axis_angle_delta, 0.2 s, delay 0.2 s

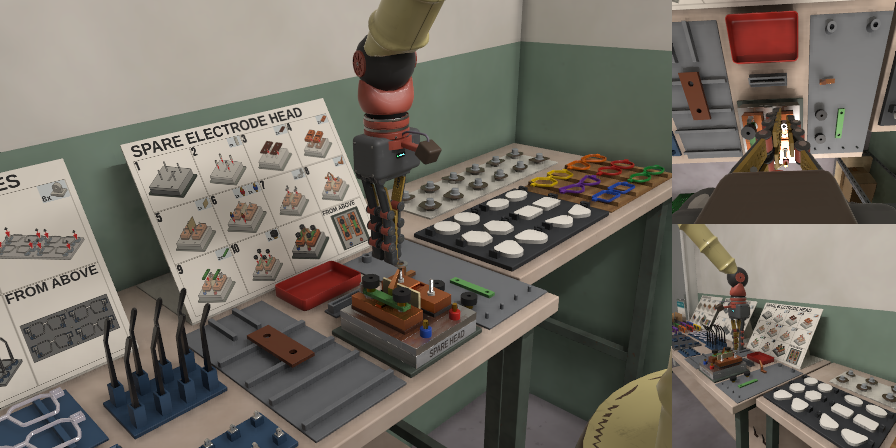R 646 87 930, 0 0 -100, 43 -90 0, 8. Base. Camera -192 401 1342, 89 -25 -38, -29 -96 -5

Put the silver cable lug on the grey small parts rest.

position: 1.5 -5.8 3.0; rotation: 0.27 0.96 -0.03 0.1; gripper: 0.0
base: 0.0 0.0 0.0
